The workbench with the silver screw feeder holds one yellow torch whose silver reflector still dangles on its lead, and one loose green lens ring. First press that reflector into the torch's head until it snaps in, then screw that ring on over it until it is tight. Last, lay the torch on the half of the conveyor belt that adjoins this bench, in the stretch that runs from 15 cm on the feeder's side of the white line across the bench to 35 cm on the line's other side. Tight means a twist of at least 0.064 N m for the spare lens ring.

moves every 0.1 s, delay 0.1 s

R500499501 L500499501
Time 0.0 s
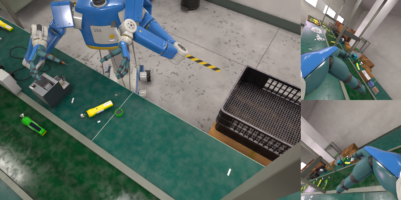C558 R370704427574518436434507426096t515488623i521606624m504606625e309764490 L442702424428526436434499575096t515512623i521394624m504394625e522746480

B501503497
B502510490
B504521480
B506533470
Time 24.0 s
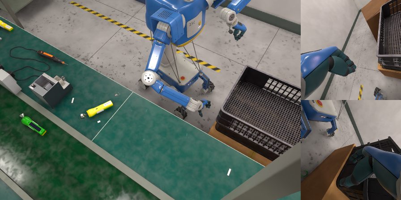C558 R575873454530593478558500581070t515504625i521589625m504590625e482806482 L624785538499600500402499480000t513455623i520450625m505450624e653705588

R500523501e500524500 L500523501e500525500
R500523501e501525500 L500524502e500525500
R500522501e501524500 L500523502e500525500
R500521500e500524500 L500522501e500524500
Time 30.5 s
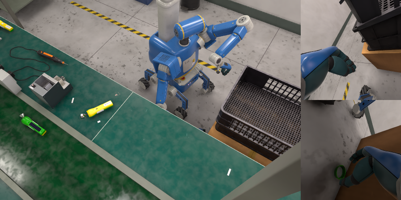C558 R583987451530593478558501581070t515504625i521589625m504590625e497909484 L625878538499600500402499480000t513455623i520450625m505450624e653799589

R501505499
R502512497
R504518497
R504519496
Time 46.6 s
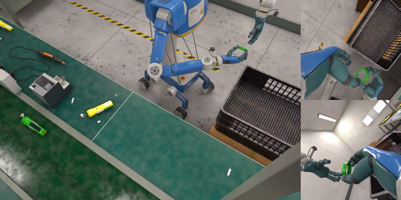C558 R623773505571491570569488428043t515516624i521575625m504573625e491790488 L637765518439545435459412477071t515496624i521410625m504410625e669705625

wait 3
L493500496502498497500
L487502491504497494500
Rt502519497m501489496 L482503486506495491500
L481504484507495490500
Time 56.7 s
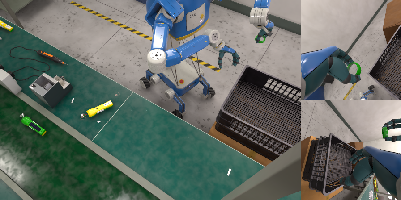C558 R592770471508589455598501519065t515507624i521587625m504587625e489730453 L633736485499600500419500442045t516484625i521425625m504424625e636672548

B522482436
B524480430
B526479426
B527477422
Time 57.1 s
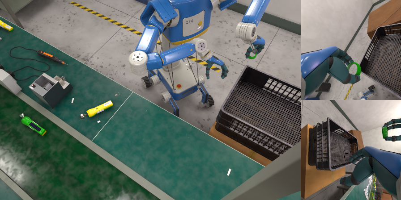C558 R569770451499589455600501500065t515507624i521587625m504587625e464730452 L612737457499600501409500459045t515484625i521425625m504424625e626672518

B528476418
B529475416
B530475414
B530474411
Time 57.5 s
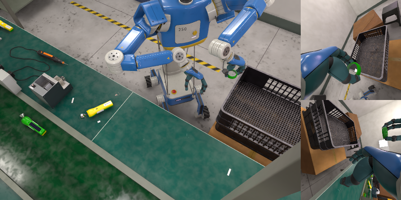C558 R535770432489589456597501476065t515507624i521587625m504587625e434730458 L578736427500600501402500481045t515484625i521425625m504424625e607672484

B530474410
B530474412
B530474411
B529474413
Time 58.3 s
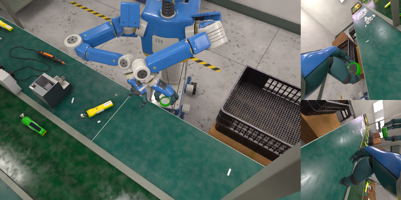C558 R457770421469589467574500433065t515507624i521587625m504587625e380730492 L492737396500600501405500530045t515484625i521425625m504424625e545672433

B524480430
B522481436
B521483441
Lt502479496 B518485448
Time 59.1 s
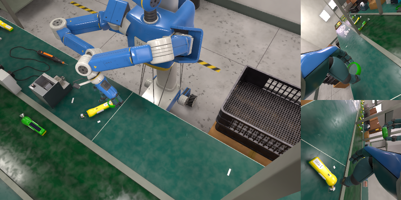C558 R409770434461589477551500414065t515507624i521587625m504587625e358730524 L436736400500600501418500557045t515484625i521425625m504424625e497672418

B506496484
B503498492
L503499501
hold
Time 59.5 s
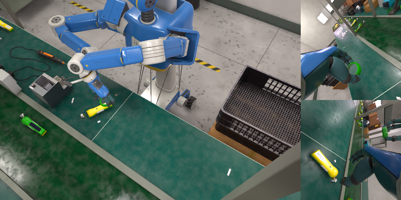C558 R405770436460589479548500412065t515507624i521587625m504587625e356730527 L430736401500600501420500560045t515484625i521425625m504424625e492672417

hold
hold
hold
hold
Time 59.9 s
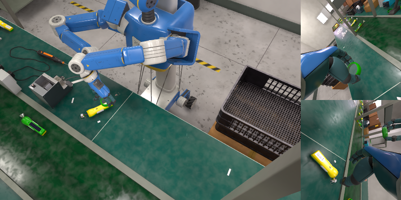C558 R405770435460589479548501412065t515507624i521587625m504587625e356730527 L431737401500600501420499560045t515484625i521425625m504424625e492672418

hold
hold
R502509499
R503521497
R504532495500499500500
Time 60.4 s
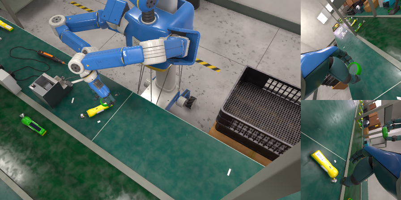C558 R405772435460589479548501412065t515507624i521587625m504587625e356732527 L431736401500600501420499560045t515484625i521425625m504424625e492672418

R505537494
R506539494500498500500
R506539494
R504538493
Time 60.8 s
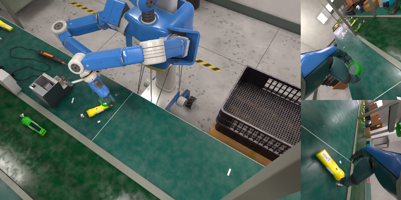C558 R407787433461589478550501413065t515507624i521587625m504587625e357742525 L431737401500600501420499560045t515484625i521425625m504424625e492672418

R502539493500499500500
R499534493
R496526495
R496518497
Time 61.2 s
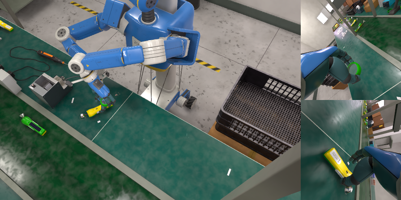C558 R407801430461589478550501414065t515507624i521587625m504587625e359751524 L431737401500600501420499560045t515484625i521425625m504424625e492672418

R497512499
hold
R500501500
hold
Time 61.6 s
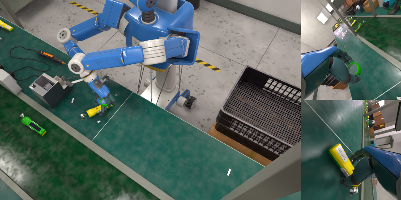C558 R405805429461589478550501414065t515507624i521587625m504587625e360752525 L431736401500600501420499560045t515484625i521425625m504424625e492672418

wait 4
R500499501
hold
hold
hold
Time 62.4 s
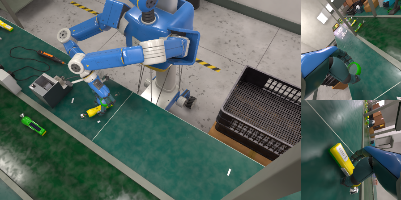C558 R405805429461589478550501414065t515507624i521587625m504587625e360752525 L431736401500600501420499560045t515484625i521425625m504424625e492672418

Rt500505500i500494500m500495500
hold
Rm500495500
Rt500504500i500495500m500495500
Rt499504500i500495500m500495500
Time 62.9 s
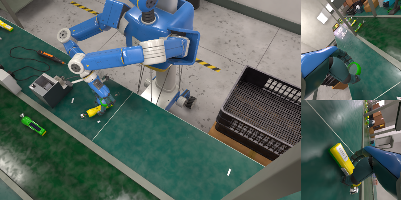C558 R405805429461589478550501414054t516512624i521581625m504581625e360752525 L431736401500600501420499560045t515484625i521425625m504424625e492672418

Rt499504500i500495500m500495500
Rt500504500i500495500m500495500
Rt500504500i500495500m500495500
Rt500504500i500495500m500495500
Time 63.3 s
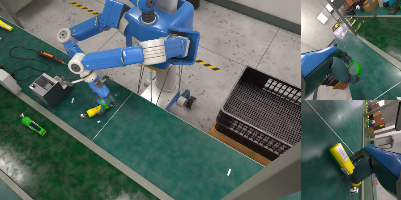C558 R405805429461589478550501414043t515516624i521574625m504575625e360752525 L431736401500600501420499560045t515484625i521425625m504424625e492672418

Rt500504500i500495500m500495500
Rt500504500i500495500m500495500
Rt500505500i500501500m500495500
Rt500501500m500499500
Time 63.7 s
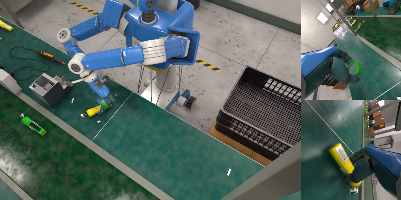C558 R405805429461589478550500414035t515520625i521571625m504570626e360752525 L431736401500600501420499560045t515484625i521425625m504424625e492672418

Rt501512497i500492498m500496498
Rt502524494i500483496m500492497
Rt503533489i499477493m500488495
Ri499479493
Rt503533489i499478493m500487496
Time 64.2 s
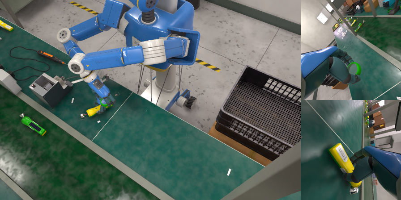C558 R405805430461589478550501414031t515523624i520569625m504569625e360752525 L431736401500600501420499560045t515484625i521425625m504424625e492672418

hold
hold
R501498500 Lt503479496
hold
hold
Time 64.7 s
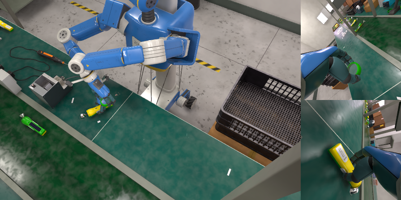C558 R405805429461589478550501414031t515522624i520568625m504568625e360752525 L431737401500600501420499560045t517484625i521425625m504424625e492672418

R501492498501503498500
R501486496502506495500e499492493
R500482491504511490500
R499482488505515487500
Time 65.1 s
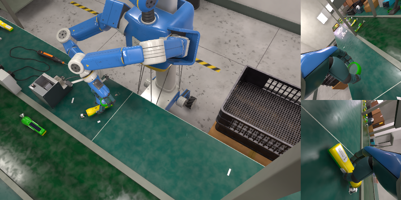C558 R405802428465592482544500410031t515522624i520568625m504568625e359750523 L431736401500600501420499560045t517484625i521425625m504425625e492672418

R498482486506518484500
R497481485506520482500
R495482485505521480500 Lt500479496
R494484486504522480500
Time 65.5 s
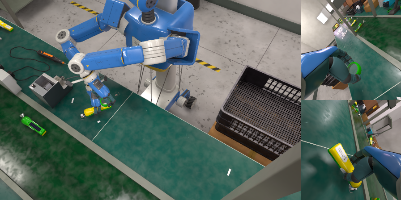C558 R404796423485599495520498402031t515522624i520568625m504568625e360749519 L431737401500600501420499560045t517484625i521425625m504425625e492672418

R491485487503522480500
R489485488501521480500
R487485490499521480500
R487486492498521480500
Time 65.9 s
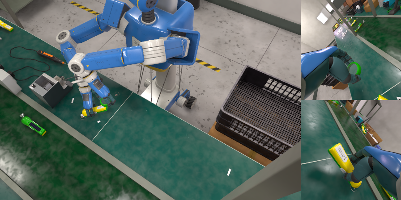C558 R400791418511599497491498400031t515522624i520568625m504568625e360751519 L431737401500600501420499560045t516484625i521425625m504424625e492672418

R485487493497522480500
R485489494495522480500
R484490495494522481500e500510516
R484492497492521481500e500511520
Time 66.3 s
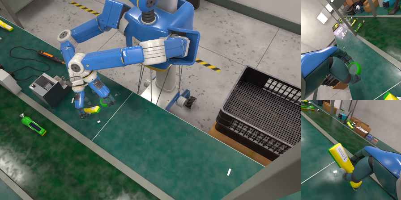C558 R395787415534593484463498407031t515522624i520568625m504568625e361755525 L431737401500600501420499560045t516484625i521425625m504424625e492672418

R483493500491521482500
R482495503489521482500
R483495505488521483500
R485496506487522484500t502533488i500479493
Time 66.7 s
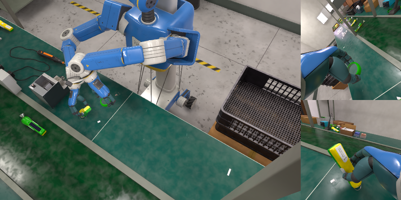C558 R388785415547579461438498421031t515522624i520568625m504568625e362761534 L431736401500600501420499560045t516484625i521425625m504424625e492672418

R487497507486522485500
R489498509485521486500
R490500511484521487500
R491500513484521488500
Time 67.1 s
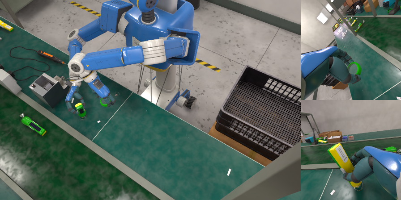C558 R383784418545560434419497442031t514522624i521568625m504569626e369774544 L431736401500600501420499560045t516484625i521425625m504424625e493672418

R492501512485520489500
R494502510487517491500
R496505506490512494500 Lt499479496m501508498
R498507504494508496500
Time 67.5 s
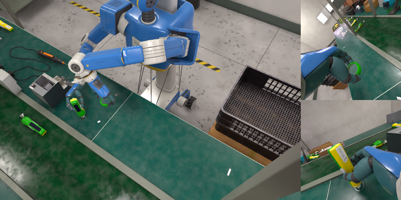C558 R380784421534542416408499462031t514522624i521568625m504569626e383790550 L431736401500600501420499560045t516484625i521425625m504424625e493672418

R499505502497504498500
hold
hold
hold
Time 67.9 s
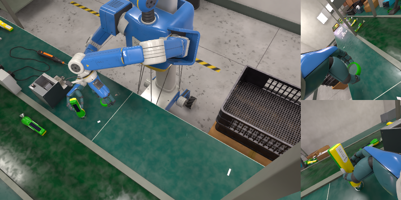C558 R379786422532539414406500465031t514522624i521568625m504569626e387793551 L431737401500600501420499560045t514484624i521426625m504424625e492672418

R502499500 Lt502479496
R501501500501500500500
R500504500
R499505500
R500505500
R501505501e499499501
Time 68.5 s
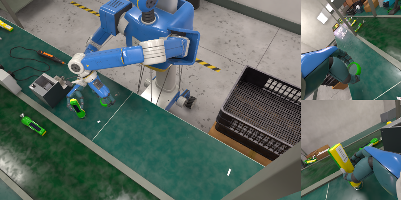C558 R378788422532539414406501465031t514522624i521568625m504569626e387793551 L431737401500600501420499560045t515485624i521426625m504424625e492672418

R501505501e500499501
R501505501
R501504500t504533489 Lt503479496i499513498
R501505500
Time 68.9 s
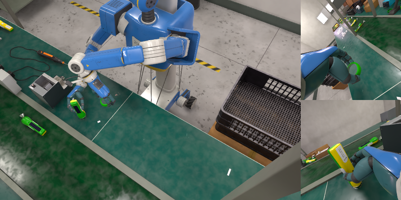C558 R378790422532539414406500465031t514522624i521568625m504569626e388793552 L431736401500600501420499560045t515485624i521426625m504424625e492672418

R501504500
R501504501
R501503501
R501503501
